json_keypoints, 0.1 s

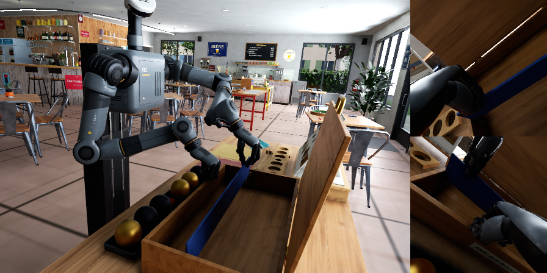R 441 -154 87, 2 2 -100, 99 -12 1, 0, tips 37 65 101, 25 43 64, 6 40 65, -13 37 60. L 563 -65 147, 0 0 -100, -99 12 0, 0, tips 14 -35 124, 24 -51 123, 6 -52 123, -13 -54 119. Base. Camera 658 -1014 495, -26 93 -26, 96 28 6
{"right": {"points": [438.5, -156.5, 207.4, 430.7, -153.1, 87.3, 450.5, -155.5, 87.5], "thumb": [37.3, 64.6, 101.4], "index": [24.8, 43.0, 63.7], "middle": [5.6, 40.4, 64.5], "ring": [-13.0, 37.5, 59.6]}, "left": {"points": [562.4, -64.9, 267.4, 552.7, -63.7, 147.3, 572.6, -66.2, 147.4], "thumb": [13.8, -35.0, 123.7], "index": [23.9, -50.9, 123.2], "middle": [5.6, -51.7, 122.8], "ring": [-13.2, -53.6, 119.3]}, "base": [0.0, 0.0, 0.000]}

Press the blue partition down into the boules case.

{"right": {"points": [441.9, -157.2, 194.4, 431.8, -155.5, 74.5, 451.6, -158.0, 74.4], "thumb": [36.2, 63.7, 102.3], "index": [24.9, 42.1, 64.1], "middle": [5.6, 39.9, 64.5], "ring": [-12.8, 37.5, 59.5]}, "left": {"points": [560.8, -64.0, 260.6, 550.8, -62.6, 140.6, 570.9, -65.0, 140.6], "thumb": [21.9, -73.7, 104.6], "index": [22.3, -34.3, 115.1], "middle": [5.6, -44.1, 118.9], "ring": [-13.5, -52.3, 118.8]}, "base": [-0.3, 0.0, 0.000]}
